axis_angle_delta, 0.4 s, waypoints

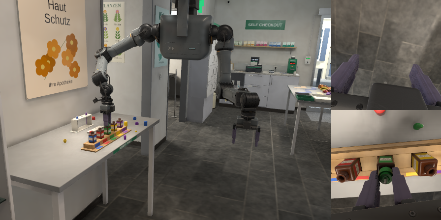R 321 -399 986, 0 0 -100, -100 -4 0, 25. L 465 419 1025, 0 0 -100, 0 -100 0, 94. Base. Camera 1745 386 1473, -93 -27 -24, -29 96 3

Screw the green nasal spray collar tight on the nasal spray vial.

right position: 0.2 0.0 0.0; rotation: 0.00 0.00 -1.00 53.3; gripper: 1.9
left position: 0.0 0.0 0.0
base: 0.0 0.0 0.0
